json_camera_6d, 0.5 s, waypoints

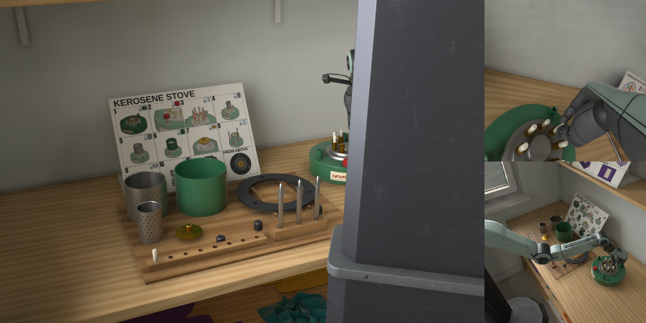R 346 -118 1669, 2 91 40, 25 -40 88, 0, tips 19 44 149, 22 67 151, 8 54 76, -14 52 67. Base. Camera 721, -2 -91 -41
{"arm": {"position": [0.346, -0.118, 1.669], "rotation": [-0.969, -0.082, 0.233, 0.246, -0.397, 0.884], "gripper": 0.000, "thumb": [0.019, 0.044, 0.149], "index": [0.022, 0.067, 0.151], "middle": [0.008, 0.054, 0.076], "ring": [-0.014, 0.052, 0.067]}, "base": [0.000, 0.000, 0.000]}

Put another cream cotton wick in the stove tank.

{"arm": {"position": [0.346, -0.100, 1.677], "rotation": [-0.969, -0.083, 0.233, 0.246, -0.398, 0.884], "gripper": 0.000, "thumb": [0.020, 0.054, 0.145], "index": [0.023, 0.056, 0.147], "middle": [0.008, 0.054, 0.076], "ring": [-0.014, 0.052, 0.067]}, "base": [0.000, 0.000, 0.000]}
